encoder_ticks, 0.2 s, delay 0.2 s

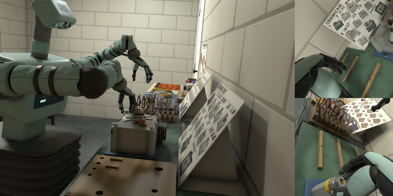R joints 102 20 -70 108 87 -83 78, 364 172 977, 0 0 -100, 52 86 0, 28, tips 13 20 104, 17 61 105, 3 59 105. L joints -32 93 72 129 125 -90 54, 365 361 1093, 1 0 -100, -98 19 -1, 66, tips 13 0 105, 20 -79 106, 5 -78 105. Torso joints 201. Camera 741 -872 1241, -26 95 -18, 96 28 6
3206,2270,1253,3272,3035,1108,2940,28,13,20,104,17,61,105,3,59,105,1688,3109,2862,3517,3475,1021,2660,66,13,0,105,20,-79,106,5,-78,105,201

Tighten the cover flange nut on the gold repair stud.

3102,2237,1367,3106,3345,1141,2137,28,13,20,104,18,60,105,3,59,105,1688,3109,2864,3516,3477,1019,2660,66,13,0,105,20,-79,106,6,-79,105,200
